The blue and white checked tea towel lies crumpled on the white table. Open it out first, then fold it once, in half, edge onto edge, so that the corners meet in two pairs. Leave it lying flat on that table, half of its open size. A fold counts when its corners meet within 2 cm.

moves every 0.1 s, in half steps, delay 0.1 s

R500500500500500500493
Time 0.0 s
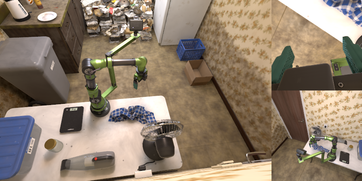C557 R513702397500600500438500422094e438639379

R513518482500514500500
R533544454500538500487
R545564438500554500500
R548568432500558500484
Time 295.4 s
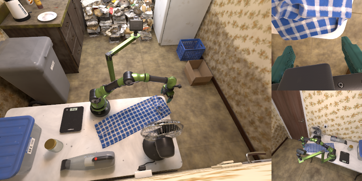C557 R570742392500600500459500591090e494672386

R474536555500500500476
R468544568e489490523
R471542563
R482526540
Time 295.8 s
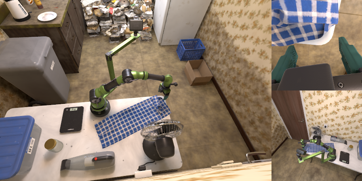C557 R564751404500600500459500591067e491670391

hold
hold
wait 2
R499504494500474500495
R495508489500448500489
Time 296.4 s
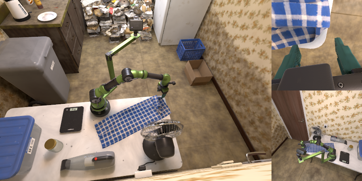C557 R564752406500600500459500591066e491670391

R496510487500438500500
R496510487500438500484
R496510487500436500500
R496508487500436500495
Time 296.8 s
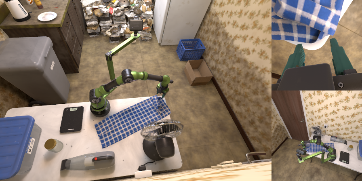C557 R563754403500600500426500567050e491669388

R496508487500438500500
R496510487500438500495
R498510488500438500500
R497508490500436500494
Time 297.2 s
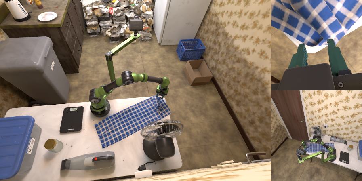C557 R562756400500600500402500521040e492669383

R497508490500436500500
R497508490500438500496
R496514487500442500500
R496522487500450500500
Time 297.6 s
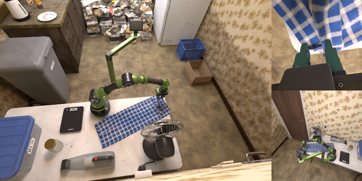C557 R561758398500600500403500475030e492669380

R497538492500470500500
R499550496
R500544500500498500500
R500528500500500500493
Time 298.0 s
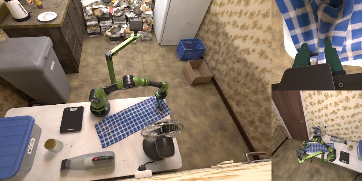C557 R561766397500600500410500457030e495673378

R496512497
R492504497500500500486
R492500497
R494498497500500500483
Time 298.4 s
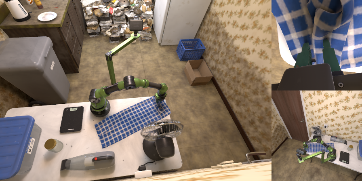C557 R560769396500600500410500457016e494672378

hold
R498500500
hold
R502498500
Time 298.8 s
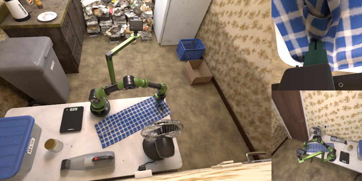C557 R559768396500600500410500457002e494672378

R515482508
R528466514
R523472511
hold
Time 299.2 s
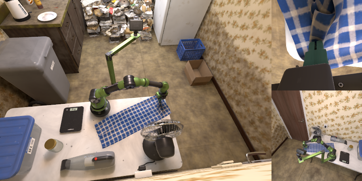C557 R563764398500600500410500457002e495673379

hold
hold
hold
R509500505
R516500512
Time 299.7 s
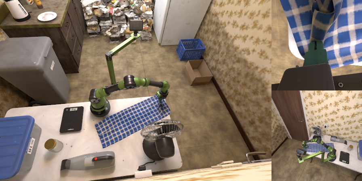C557 R563763398500600500410500457002e495673379

R520498517
R520498517
R520498515
R520500515
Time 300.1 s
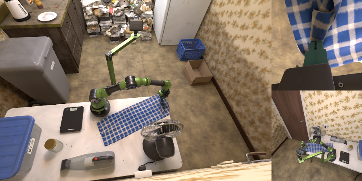C557 R567763401500600500410500457002e497677382

R513500510
hold
hold
hold
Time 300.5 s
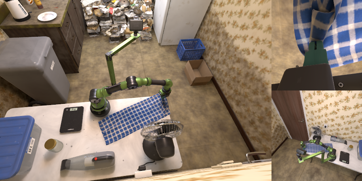C557 R570763403500600500410500457002e499680383

hold
hold
R498484502
R494470501
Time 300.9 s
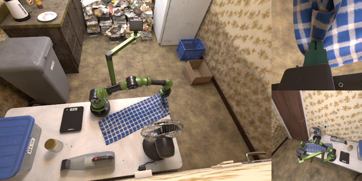C557 R570763403500600500410500457002e499680383

R492462503
R492466501e491482493
R494480501
hold
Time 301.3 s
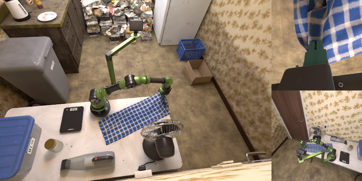C557 R568755403500600500410500457002e496675382

hold
hold
hold
hold
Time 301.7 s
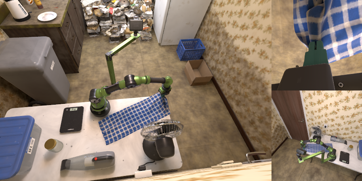C557 R568755403500600500410500457002e496675382

R500500502
hold
hold
hold
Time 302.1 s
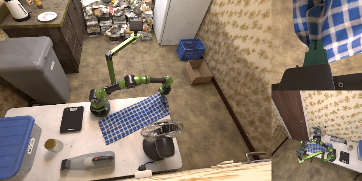C557 R568755403500600500410500457002e496675383

hold
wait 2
R502502500509500479500
R502506500520500458500
R498504502525500449500
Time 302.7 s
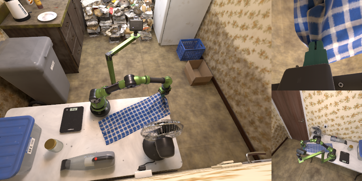C557 R568756403506600502410506457002e495673381

R497502504525500447500
R500500502526500443500
R498500502526500443500
R498498502526500443500
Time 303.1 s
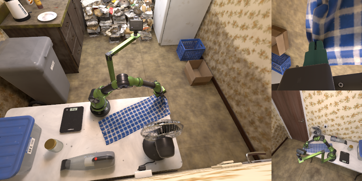C557 R568757404543588520420547462002e484660371

R498498502526500445500
R498496500517500462500
R498496500508500483500
hold
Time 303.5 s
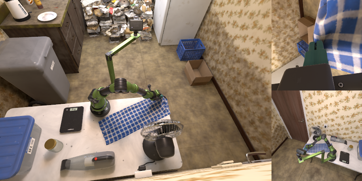C557 R567757404570563533443578473002e482660363

hold
R502500500
hold
hold
R506494503500500500528
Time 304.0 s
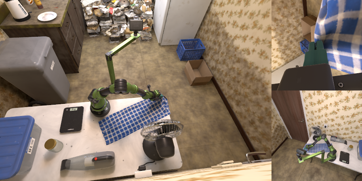C557 R567756404571562534444579474002e482660362

R508484503498500502538
R497458495495504520500
R484434486491508539540
R486440482492516547535
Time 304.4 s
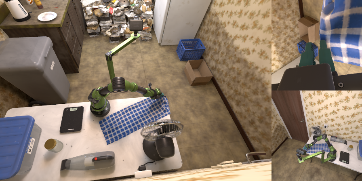C557 R567750404566569531436572473021e480658363

R496466483493526550530e491488535
R506482487495532550500
R510488485493534550511
R512492486493534548500
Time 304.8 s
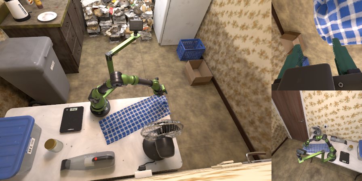C557 R566743400541590517411544485065e476654370

R512494484493534548505
R512494484497538540500
R512492487500546528505
R512494489502552516500
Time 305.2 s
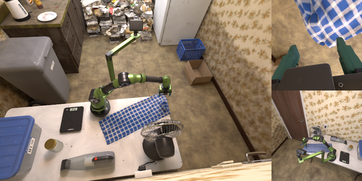C557 R569741397515599506402514510078e487663376

R512494489501556510504
R512496489501558508500
R512496487501558508504
R512496487501558508500
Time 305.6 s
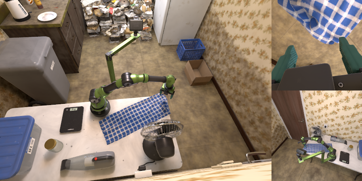C557 R572740394507600502416505555086e492669381

R512496489499556508504
R510496489499556508500
R510496489501556508500
R507496493501538506500
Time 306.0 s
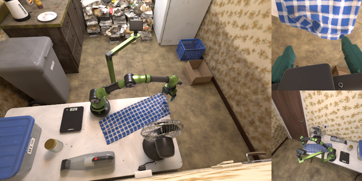C557 R574739392502600500442501581090e495674383

hold
R500500500500502500500
hold
hold
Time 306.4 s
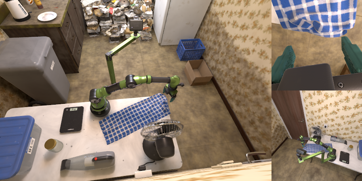C557 R575739391500600500452500588090e497677384

R470498482500500498500
R440494466
R421490457503502496497
R413492454503502496500e422416467
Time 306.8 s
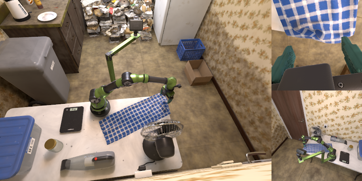C557 R566738387501600501452500588090e491668381

R408492449502504498496
R406492449502504498500
R404490449
R404492449500502498500
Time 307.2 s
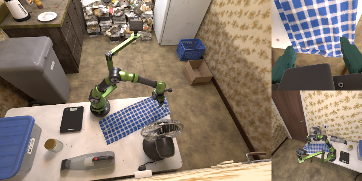C557 R545736375505600502454500589086e470649374

R406494449503502496497
R406496449
R406498451502502498500
R406500451502504498500
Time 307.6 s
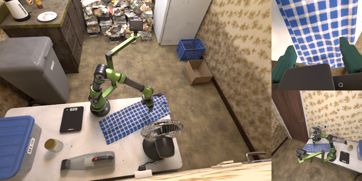C557 R527735365507600504455500589083e456643373

R406504451503504496497
R406508451503502496500
R406512453503500494500
R407516455503500492500
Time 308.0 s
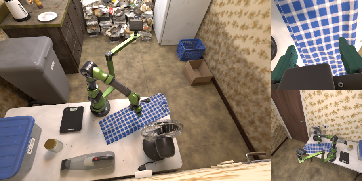C557 R507736355511599506457500590080e440639374

R407518455503500490500
R407522455505500491500
R409526457505500491500
R409530459505500491500
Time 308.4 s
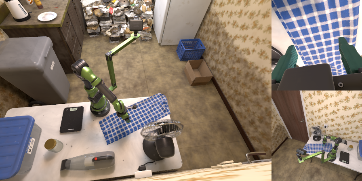C557 R485741344520598510457500590080e425638378

R409532459503500490500
R411532460503500490500
R411534458505500491500
R409536457505500491500
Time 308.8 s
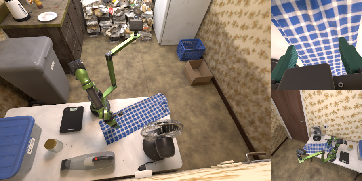C557 R466748335528595513457500590080e424638377

R414546462503500492500
R424562465503500496500
R441572472500498498500
R462572481
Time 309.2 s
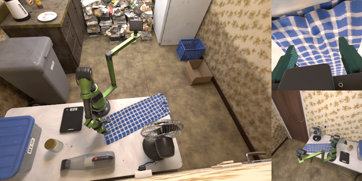C557 R450760328533593516458500591080e440641360

R481558491
R492538497500500502500
R489518492
R476506483
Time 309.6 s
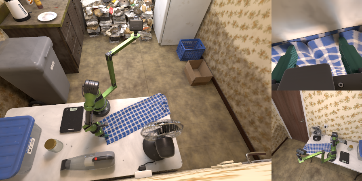C557 R447768327533593516457500590080e446645348

R465506475
R459506472
R457506474
R457506474
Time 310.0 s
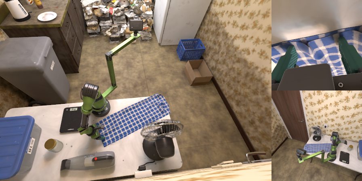C557 R439768321533593516458500591080e445648343

R459506474
R459506472
R457506472
R457506474
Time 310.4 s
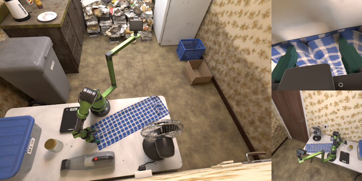C557 R431768316533593516458500591080e443650337

R470484480
R489446488
R505426493497500508504
R509434493491500519500
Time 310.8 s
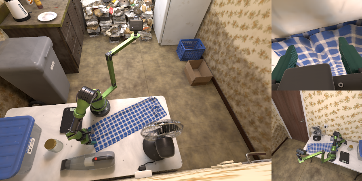C557 R427761313532593515458500591080e441649339

R513446492488500527507
R518450488488500529500
R520450487486500530508
R518448488486500530500
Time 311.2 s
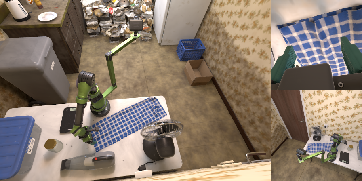C557 R431748310510599505457500590090e436639364

R514460490489500523500
R507480493
hold
hold
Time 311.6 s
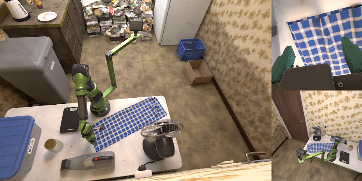C557 R433743309500600500457500590090e429638371

hold
R541494524
R582488548
R599484558
R599484558
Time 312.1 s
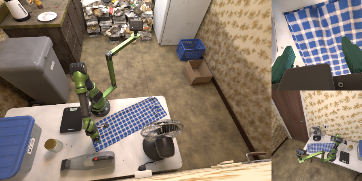C557 R441741314500600500457500590090e424638374

R599486558
R599486560
R601486560
R601486558
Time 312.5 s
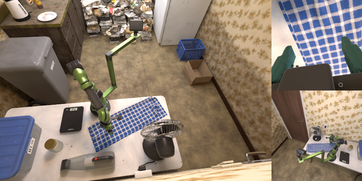C557 R464738327500600500457500590090e421639377

R601488558
R601490558502498500500
R601494558
R603496558
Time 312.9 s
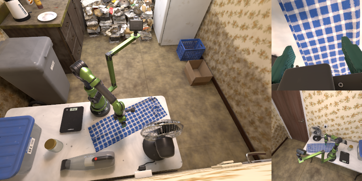C557 R483735338499600500457500590090e427638375

R603498558
R601500556500498498500
R601502556
R603504557
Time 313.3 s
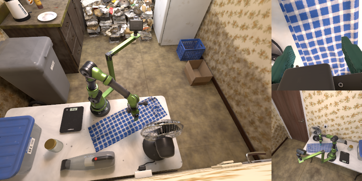C557 R504735350499600500456500590090e441639374

R603508557502498498500e581522511
R602512554502496498500
R602514554
R602514552500498500500
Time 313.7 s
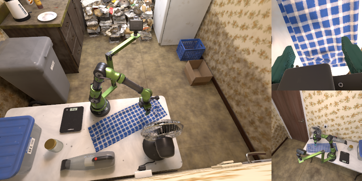C557 R525736362500600500454500589090e458643376

R604516555500496500500
R604516553
R604516555500498498500
R596514549500498498500
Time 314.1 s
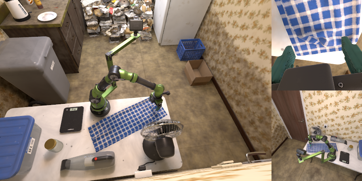C557 R550739375499600500453500588090e480656380

R560510532
R523506511500498498500
R504502501
hold
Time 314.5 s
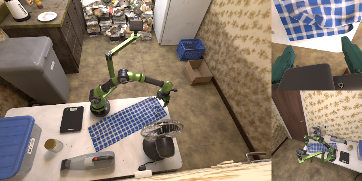C557 R560741381500600500452500588090e485662382

hold
hold
R500500498
hold
R500500498
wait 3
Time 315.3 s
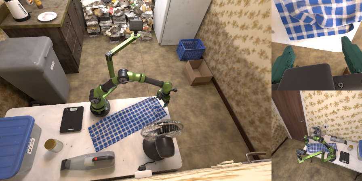C557 R560741380500600500452500588090e485661382

R501512494500476500492
R499522490500452500484
R500528486500442500500
R500528488500440500476
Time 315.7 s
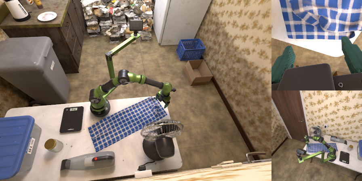C557 R560745378500600500429500571090e486662380

R500528486500440500500
R500528488500440500478
R500528486500442500500
R500528488500442500492
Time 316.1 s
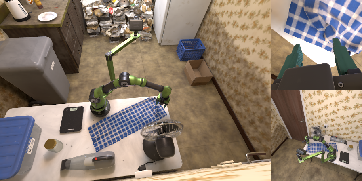C557 R560750376500600500408500539058e488664377

R500528488500440498500
R500526488500444500500
R499516492500466500500
R500506498500488500500
